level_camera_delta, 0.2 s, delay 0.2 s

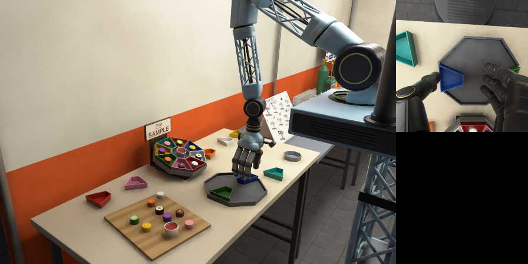R 230 628 1256, -2 100 -3, -61 -3 -79, 95, tips 0 -60 176, 30 58 178, 0 58 178, -30 57 178. Camera 717, 0 34 94, 100 -1 0

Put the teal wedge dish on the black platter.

R568499551500501500501t500500500i500500500m500501500r500500500
